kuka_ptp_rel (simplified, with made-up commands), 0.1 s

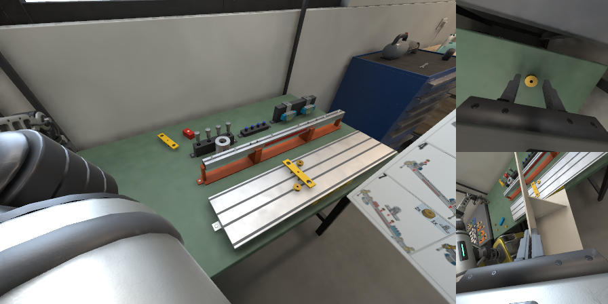R joints 116 48 -106 63 -33 92 -33, 508 -234 384, -8 70 -71, 77 -42 -49, 3. L joints 107 116 -129 49 -81 66 -85, 29 756 24, 0 3 -100, 32 95 3, 46. Torso joints 452. Base. Head 43 43. Camera 101 56 511, 54 50 -68, 68 -73 0

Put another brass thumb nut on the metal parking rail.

R: GRIP(0.1)
L: PTP_REL {A1 0.36, A2 0.01, A3 -0.57, A4 -0.21, A5 0.14, A6 -0.25, A7 -0.17}
